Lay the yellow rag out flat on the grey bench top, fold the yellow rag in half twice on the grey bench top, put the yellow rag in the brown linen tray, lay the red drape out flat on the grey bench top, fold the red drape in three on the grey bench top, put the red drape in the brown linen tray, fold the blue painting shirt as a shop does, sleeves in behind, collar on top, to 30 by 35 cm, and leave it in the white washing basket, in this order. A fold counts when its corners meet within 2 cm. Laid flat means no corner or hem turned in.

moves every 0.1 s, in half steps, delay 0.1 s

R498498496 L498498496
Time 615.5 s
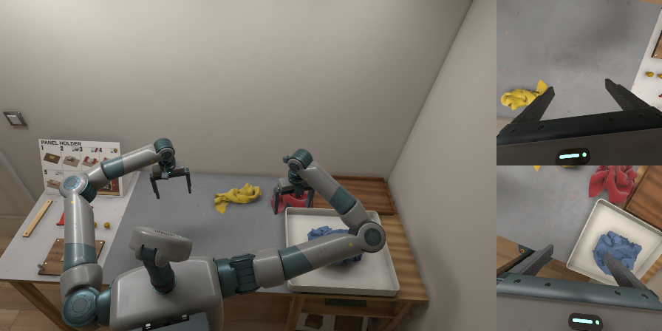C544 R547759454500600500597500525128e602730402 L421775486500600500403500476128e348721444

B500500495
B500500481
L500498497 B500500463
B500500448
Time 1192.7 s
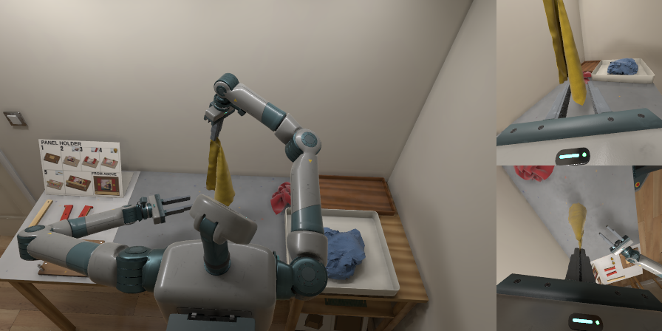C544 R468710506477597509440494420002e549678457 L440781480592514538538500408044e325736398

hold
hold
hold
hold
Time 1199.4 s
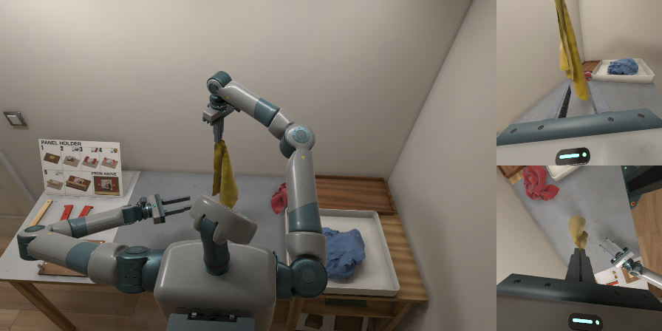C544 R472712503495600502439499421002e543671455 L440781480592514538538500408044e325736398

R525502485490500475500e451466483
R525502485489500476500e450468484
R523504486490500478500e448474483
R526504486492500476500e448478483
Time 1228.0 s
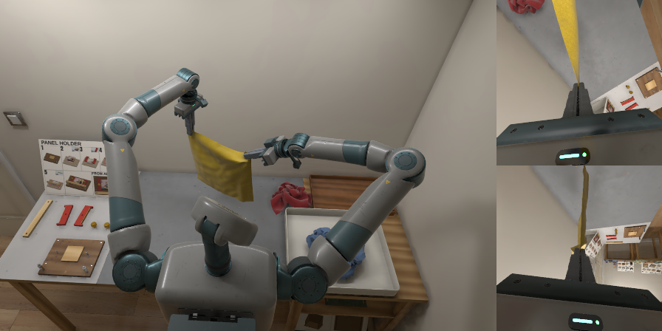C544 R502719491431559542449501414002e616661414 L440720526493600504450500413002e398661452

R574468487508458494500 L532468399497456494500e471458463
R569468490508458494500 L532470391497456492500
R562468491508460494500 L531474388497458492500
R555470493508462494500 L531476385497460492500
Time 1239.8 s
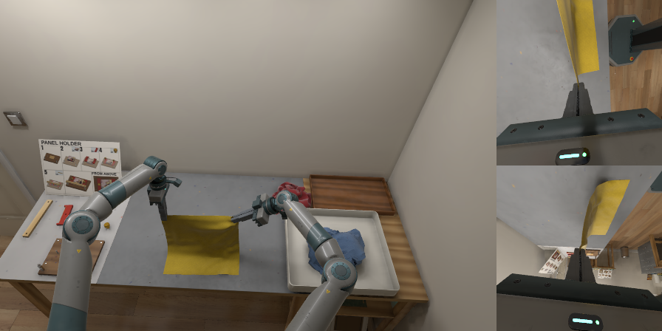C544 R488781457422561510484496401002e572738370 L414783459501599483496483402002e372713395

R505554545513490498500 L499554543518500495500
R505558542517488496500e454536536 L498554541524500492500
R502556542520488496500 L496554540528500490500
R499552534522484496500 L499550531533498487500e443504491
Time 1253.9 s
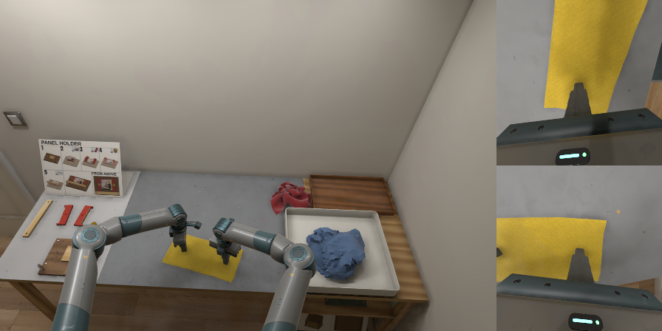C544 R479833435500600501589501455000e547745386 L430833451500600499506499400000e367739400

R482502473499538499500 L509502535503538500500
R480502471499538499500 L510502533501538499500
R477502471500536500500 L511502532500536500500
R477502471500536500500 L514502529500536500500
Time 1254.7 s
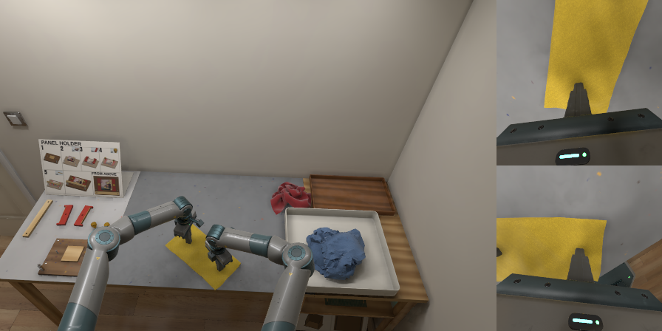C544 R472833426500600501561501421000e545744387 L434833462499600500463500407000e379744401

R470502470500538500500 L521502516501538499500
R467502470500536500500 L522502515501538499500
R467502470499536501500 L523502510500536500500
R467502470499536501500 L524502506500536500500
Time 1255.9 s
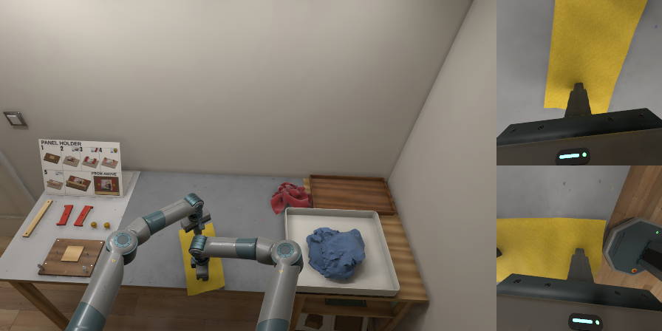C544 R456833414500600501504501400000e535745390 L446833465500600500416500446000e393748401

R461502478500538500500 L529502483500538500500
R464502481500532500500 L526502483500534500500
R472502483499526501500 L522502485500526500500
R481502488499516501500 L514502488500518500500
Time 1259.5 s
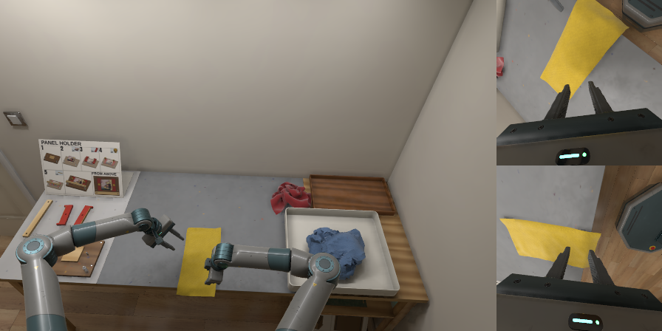C544 R465814408467592520494519402046e570745372 L424809442539589522439543434046e323737382

R542504484529488524500 L465502414510476463500
R544506481531488525500 L469510409511478464500
R546508477534490525500 L471512407511480464500
R544508475537490525500 L476518405511482464500
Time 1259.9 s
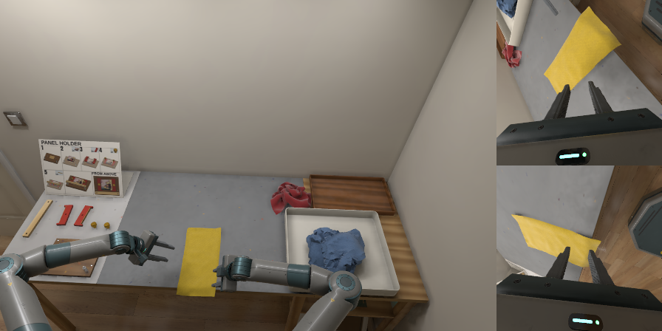C544 R471815406453583531497534406046e585752357 L418810428552578533459558430046e305745367

R541510475538490524500 L479520408511484464500e427566402
R534514474536490522500 L483522412513486465500
R529516475538490521500 L485522416514490467500
R519518474539488519500 L491524424517494469500
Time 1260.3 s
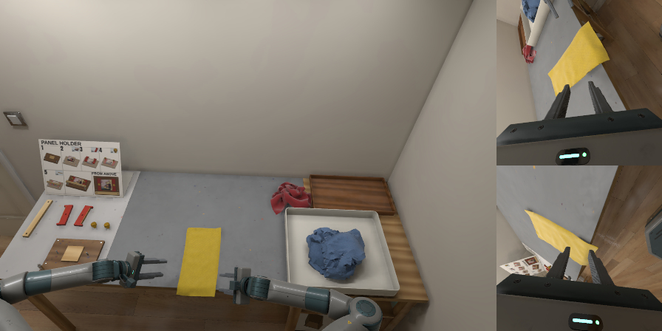C544 R478817402441568544496552415046e597761340 L414814414563564544478569431046e294756350

R510520474539488517500 L495524434518496471500
R503518476532490513500 L500522449517500478500
R499516480524494509500 L503520464513502485500
R496512486519496506500 L504516474511502488500
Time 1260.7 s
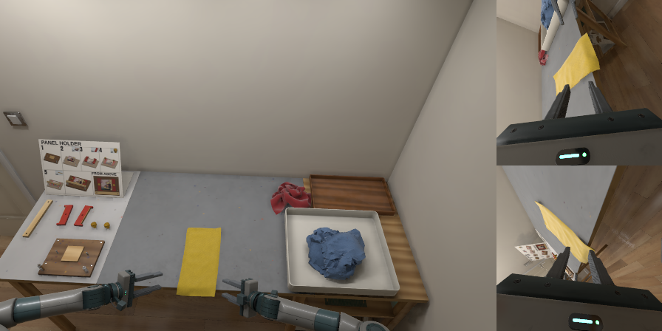C544 R480820399434554552496567426046e600768330 L414817405570551550489577437046e290765340

R497512489517496505500e501540469 L506516478508502491500
R497510489516496503500 L503516479508502491500
R496512486517494502500 L503516479510502492500
R496514486519494503500 L503518479512502492500
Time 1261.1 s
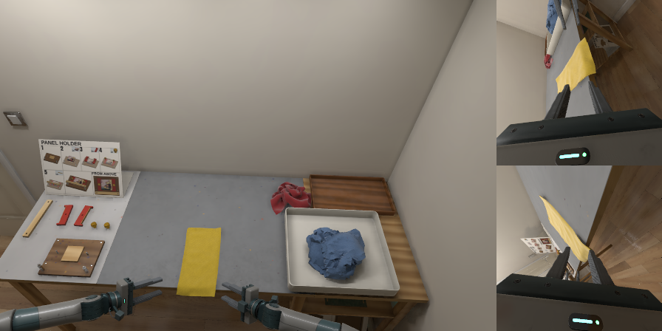C544 R479822397431546556496575434046e601776323 L414820400574544552493581441046e288774332

R496516486519494503500 L505520480512502492500e507586436
R498516487519496503500 L505522480512502492500
R498516487523496502500 L505524480514502494500
R495522485526496502500 L509530478517502494500
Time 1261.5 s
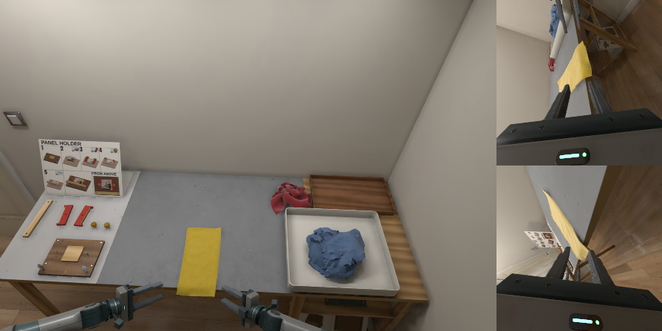C544 R478825395428539558497581441046e600786314 L415824397576537553496585447046e289786322

R491526481528496501500 L510536477520504493500
R489524482528496501500 L510536480520504493500
R491520483524498500500 L509530484518502495500
R494514489517498499500 L507522490
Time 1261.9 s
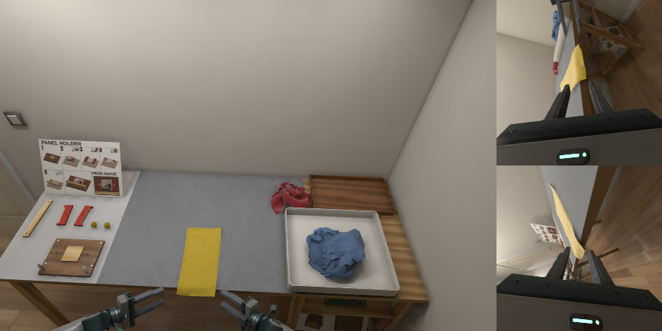C544 R477829392426530561498589454046e595800302 L417829394579529555498590456046e293798312

L505512494507500498500
hold
hold
hold
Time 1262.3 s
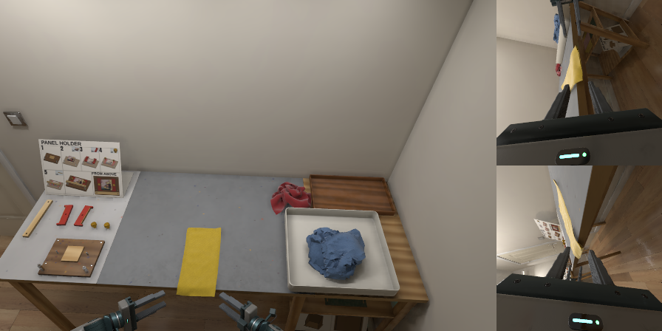C544 R476830391426527562499591459046e594803300 L418832393579526556499591460046e294802309

hold
hold
hold
L503498497
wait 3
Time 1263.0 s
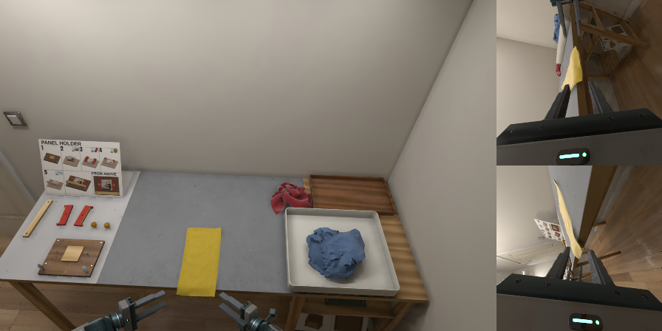C544 R476830391426527562499591459046e594803299 L418832393579526556499591460046e295802309

L500498500
R494500500 L504500501
R490500502501500501500e487522496 L510500504
R480502507 L520502508500502500500e517522510
R473502508 L529502510
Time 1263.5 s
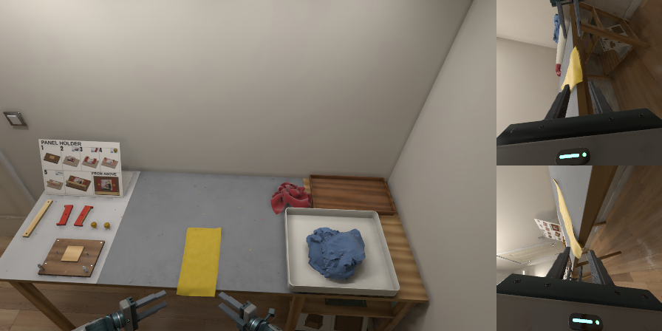C544 R475831392426526562498591459046e592806299 L419832394579526556499591460046e296804310

R468504511e468540511 L535502513e532542513
R465506512 L536504514
R464504513e462546512 L536504517e539548511
R465504514e461546510 L535504518
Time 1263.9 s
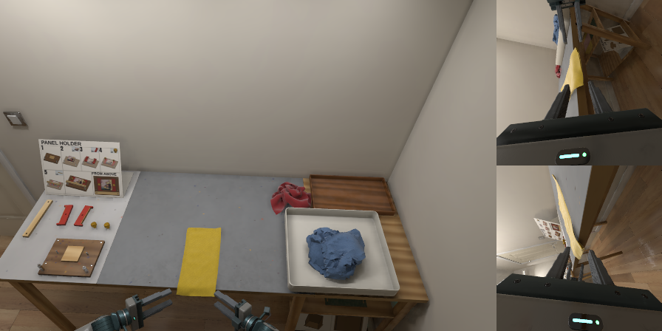C544 R469832394426526562498591459046e587812301 L425833396579526555498591460046e301810312

R468504517e458546508 L534506520e542546511
R470506518 L534508520
R473508521e458542508 L532508518e540540512
R474508522 L529506518
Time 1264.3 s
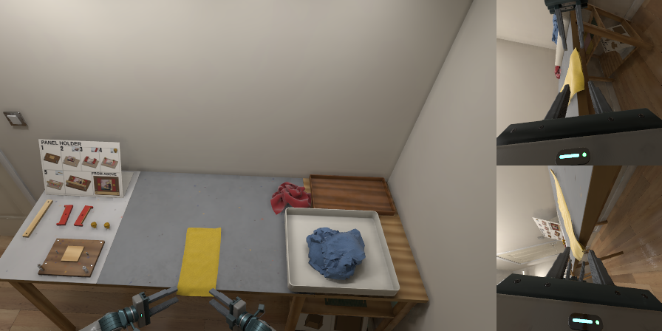C544 R465833397426526562498591459046e582817302 L430834399579526555498591460046e306816313

R478506518e462536503 L522504515e530530508
R482502514 L516502509
R490502508 L509500505
hold
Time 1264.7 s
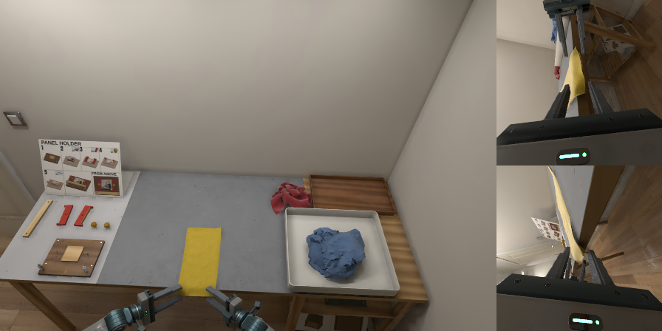C544 R461834400426526562498591459046e576823303 L433835402579526555498591460046e311821315

hold
hold
hold
R500498497500500500460 L500498497500500500460
R500498497500500500460 L500498497500500500460
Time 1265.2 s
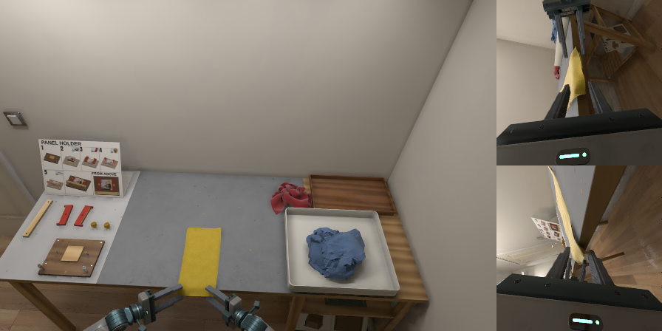C544 R461834400426526562498591459035e575824304 L434835402579526555498591459046e312821315

R500498497500500500465 L500498497500500500460
hold
hold
hold
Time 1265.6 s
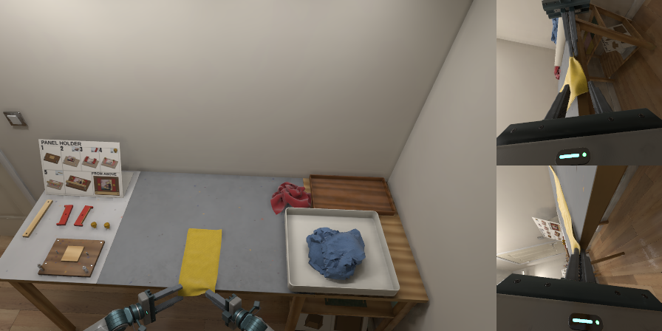C544 R461833400426525562498592460003e576824304 L434835402579526555498591459044e312821315

L500498500500500500471
hold
L500508497
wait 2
L500508497497500503500
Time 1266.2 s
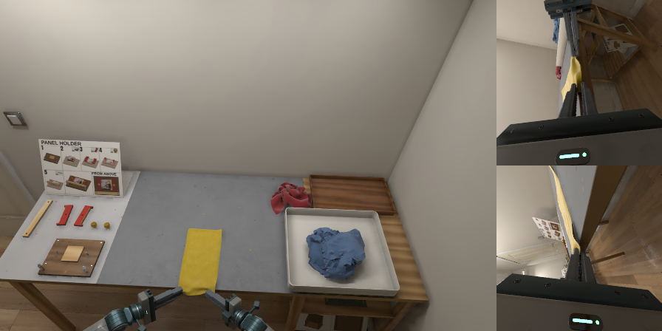C544 R461833400426525562498592460003e576824304 L434834402579525556499592461012e312821315

hold
hold
hold
L500498500500500500500
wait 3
L500500497
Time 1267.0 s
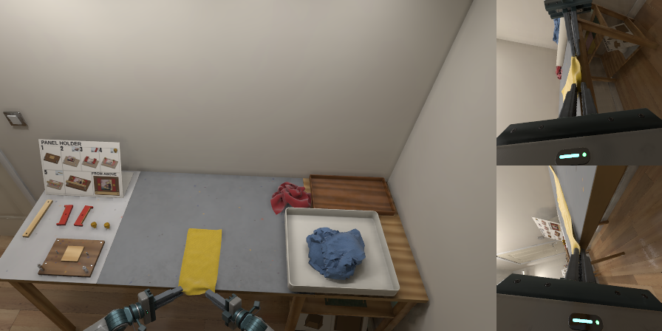C544 R461833400426525562498592460003e576824304 L434834402579524556499592461011e312821315

L501500499500500500500
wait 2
L499500499
L499500499499500501526
R501502501 L498506496
Re491508498 L498510493494500503500e503504497
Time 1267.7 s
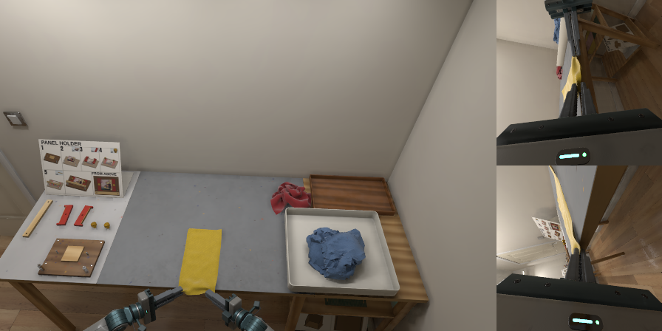C544 R461833400426525562498592460003e576824304 L434834402579524556499592461017e312821315

R500498500
R500498497e487514491 L498504496494500503500e507506495
R500498497
R500498497499500499500
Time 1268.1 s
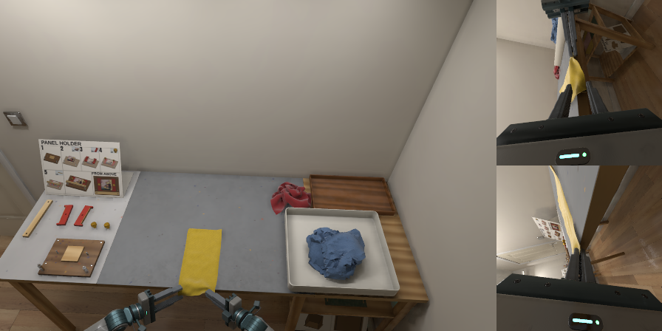C544 R461833400426525562498592460003e575825303 L433835402579527555498591459036e312822314

hold
hold
hold
L500498500
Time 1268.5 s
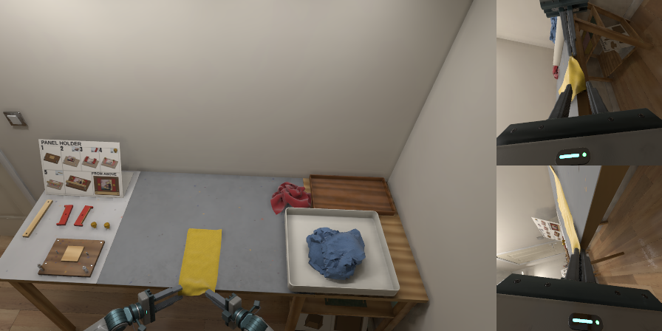C544 R461833400426526562498591459003e574826302 L433835402579528555497591458036e313822314

L501498501
L503498506501500499500
L503500508
L503500508503500497500
hold
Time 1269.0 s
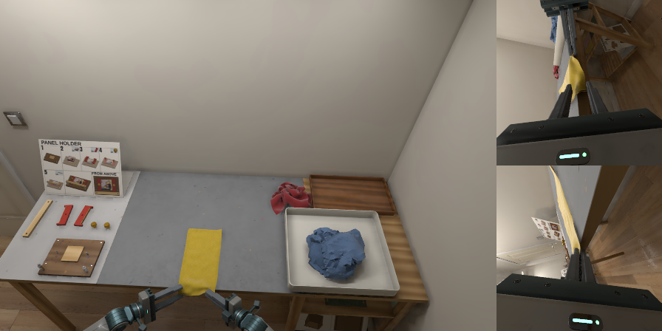C544 R461833400426526562498591459003e574826302 L434835403579527555498591459036e313823315

hold
hold
L500498500
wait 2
L500496497
L500492497
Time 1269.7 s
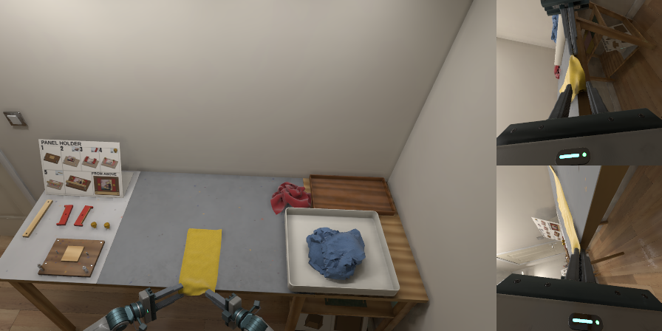C544 R461833400426526562498591459003e574826302 L434835404579526555499591459036e313823315

L503488497
L503484497501500501500
L503482497
L501480496
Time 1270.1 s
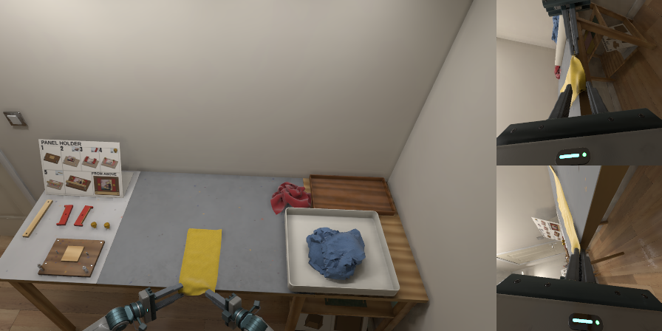C544 R461833400426526562498591459003e574826302 L434834403579526555498591459036e313823315

L498478493
L497478492
L495484493
L497488494
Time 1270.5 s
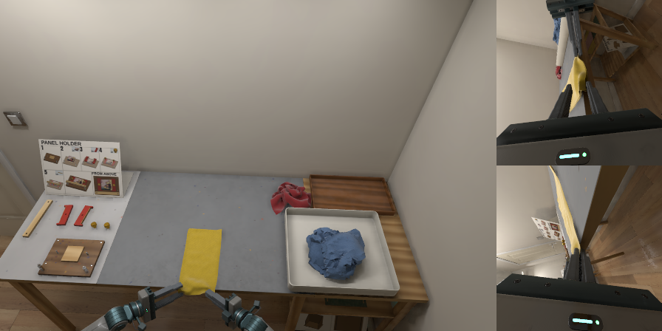C544 R461833400426526562498591459003e574826302 L434831403579526555498591460036e313822315

hold
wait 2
L500498497
L500498494
L500498492
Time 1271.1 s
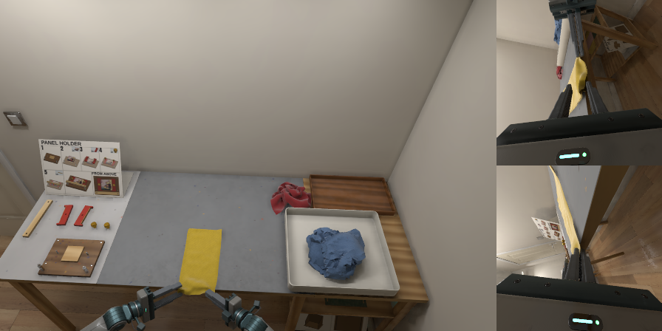C544 R461833400426526562498591459003e574826302 L434830402579526555498591460036e313822315

L497498489
L498496487
L496496486
L498494487
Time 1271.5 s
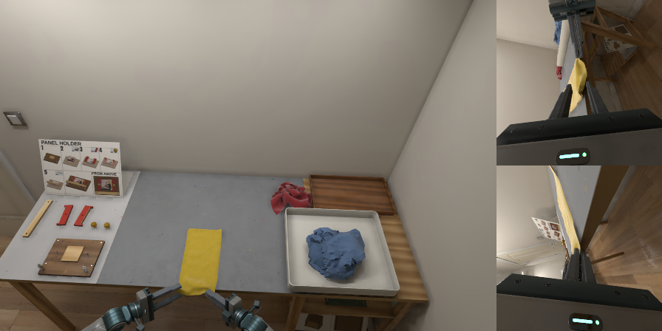C544 R461833400426526562498591459003e574826302 L433829401579526555498591460036e312822313

L498494487
L501492487
L501492487
L501492490
